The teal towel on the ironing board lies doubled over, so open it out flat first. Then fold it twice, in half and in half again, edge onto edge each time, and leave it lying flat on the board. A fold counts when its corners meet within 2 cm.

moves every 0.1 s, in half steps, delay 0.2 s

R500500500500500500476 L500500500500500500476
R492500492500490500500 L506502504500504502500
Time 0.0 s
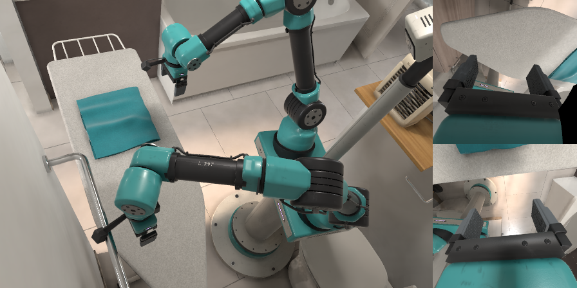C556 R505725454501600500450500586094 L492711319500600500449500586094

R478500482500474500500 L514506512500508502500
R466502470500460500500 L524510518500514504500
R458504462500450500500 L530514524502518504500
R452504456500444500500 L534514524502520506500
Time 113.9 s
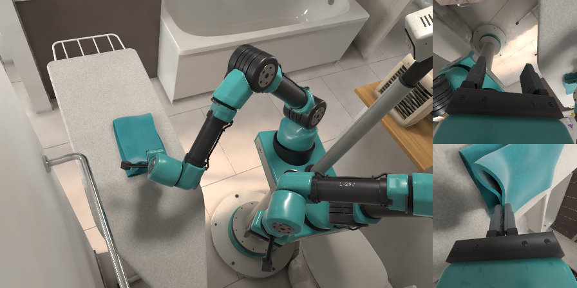C556 R495755389481579558475439575005 L576721317499600500409499541066

hold
hold
hold
R500492498498502500500
R498482498496504500500
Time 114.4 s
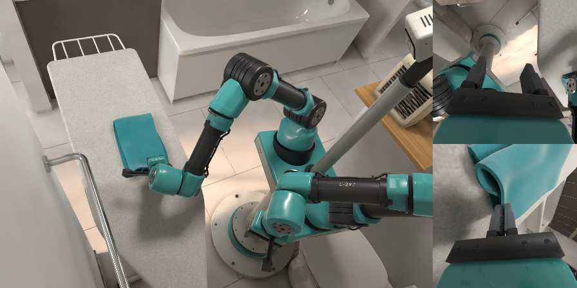C556 R496760388480576561476436573005 L576721317499600500409499541066

R496472496496506498500
R494470494498508498500
R494488492502508500500
R494512494508506502500
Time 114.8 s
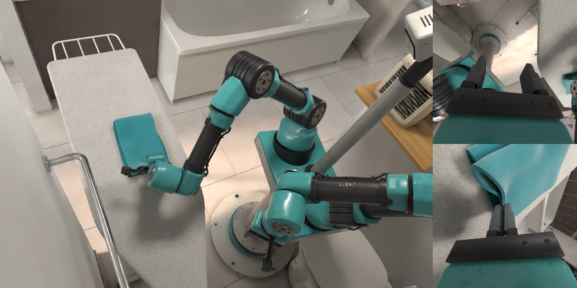C556 R495757387482578560477437575005 L576721317499600500409499541066

R498524496510504504500
R500524496508502504500
hold
R500504500
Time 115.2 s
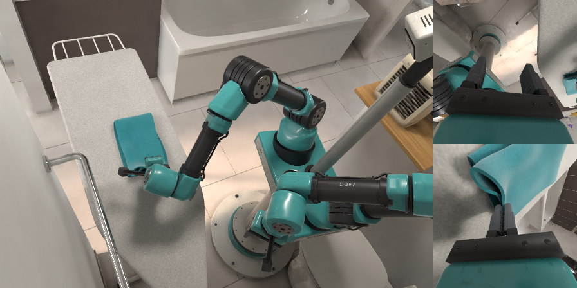C556 R494758386484575564481434573005 L576721317499600500409499541066

hold
hold
hold
R496502504500508500500
R494502508500514500500
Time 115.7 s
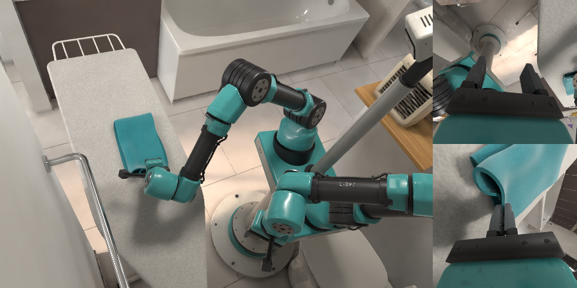C556 R494759385484574565482433572005 L576721317499600500409499541066

R496502506500512500500
R498500502
hold
hold
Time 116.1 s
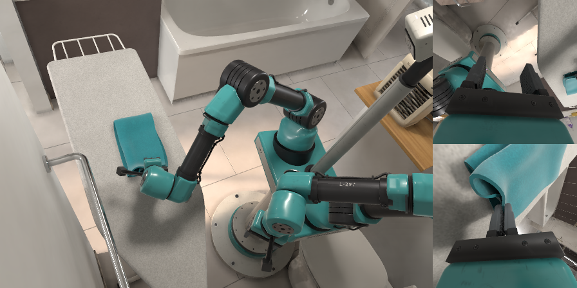C556 R494759386488574566487433573005 L576721317499600500409499541066

R500502500500500500526
hold
hold
hold
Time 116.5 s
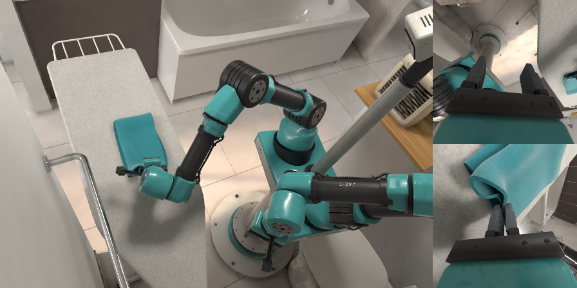C556 R493760386489574566487433573012 L576721317499600500409499541066

hold
hold
R502496498
R506482478496500500500
R512466458492500498500
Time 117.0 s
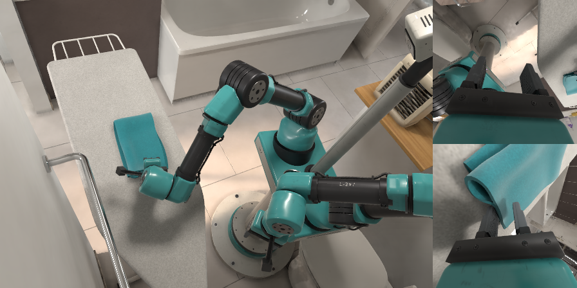C556 R493760387489574566487433573031 L576721317499600500409499541066

R520456452480502496500
R524458460470508496500
R530466470466512496500
R532476480464512496500
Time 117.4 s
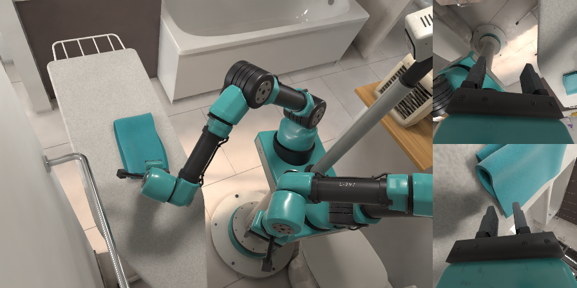C556 R496754379490579560487439578031 L576721317499600500409499541066

R536482486464512498500
R536484488466512504500
R530488490468510512500
R526492492470508520500
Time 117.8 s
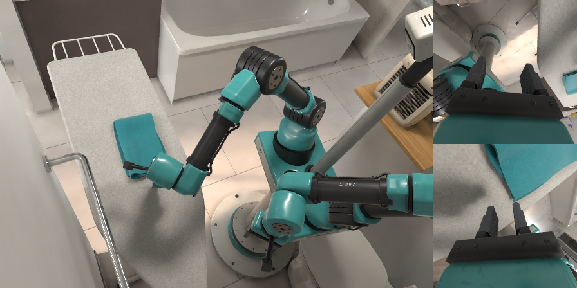C556 R503748374496592538493462592031 L576721317499600500409499541066

R520494494474506524500
R516494496478504528500
R514496498480502532500
R514496498482502532500
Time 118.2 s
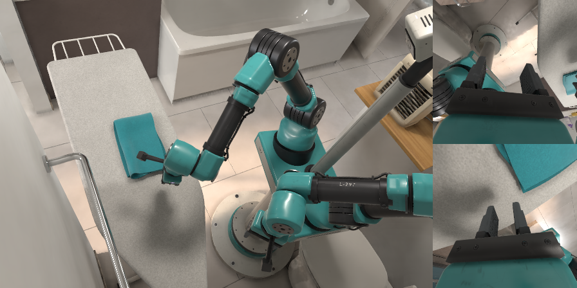C556 R509746372485597518503483598031 L576721317499600500409499541066

R512498500484502528500
R508498500488500522500
R504500500494500512500
R502500500498500504500
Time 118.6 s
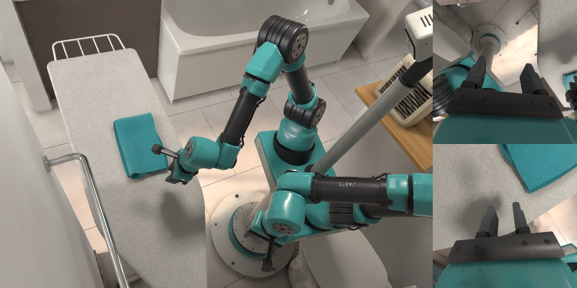C556 R511745372463593506507497600031 L576721317499600500409499541066

hold
hold
hold
R510482520502494492540
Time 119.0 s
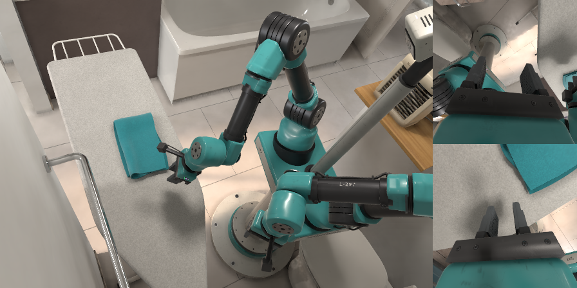C556 R512745372458591503507500600031 L576721317499600500409499541066

R522460540504488484540
R530444558504484478540
R532440570504480476540
R528442582504478476540
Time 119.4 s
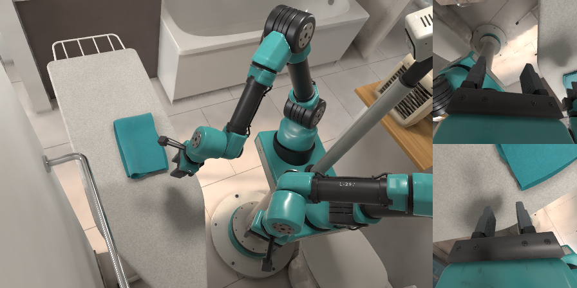C556 R515739378465594502501498600046 L576721317499600500409499541066

R522448590504478478535
R512458598504480480500
R506468602504480482500
R500474604504482484500
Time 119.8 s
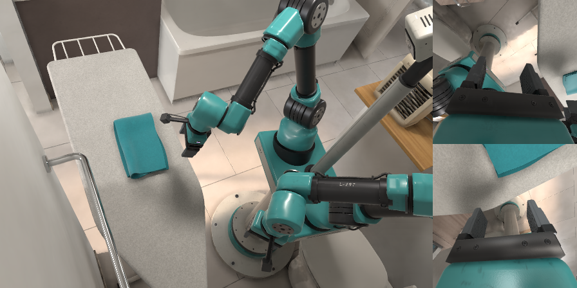C556 R521727396481598500485497599082 L576721317499600500409499541066

R496476606504482486500
R494480608504484488500
R492482610502484488500
R488486608502486490500
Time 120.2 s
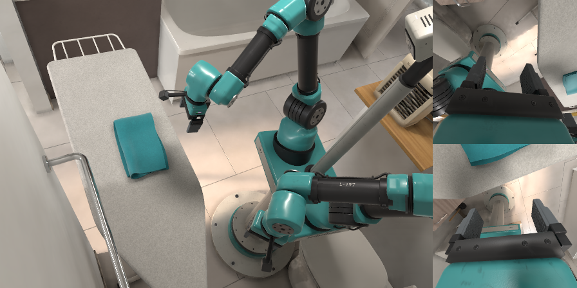C556 R521721418492600500471498596094 L576721317499600500409499541066

R486488606502488494500
R484492608502488494500
R482494604502490496500
R482496590502492498500
